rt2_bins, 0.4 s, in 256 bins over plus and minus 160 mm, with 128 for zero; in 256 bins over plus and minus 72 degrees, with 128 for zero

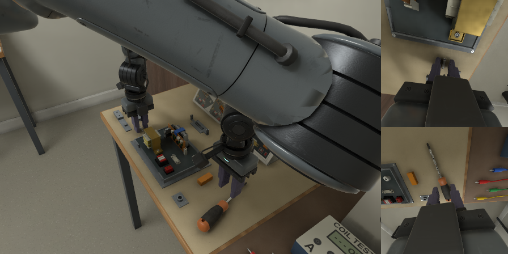R 363 -271 97, 0 0 -100, 9 -100 0, 30. L 317 151 15, 0 0 -100, -100 0 0, 22. Base. Camera 47 -577 630, 43 65 -63, 84 -55 0

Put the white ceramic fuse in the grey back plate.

0 128 128 128 128 128 128 174 128 128 127 128 128 128 196 128 128 128
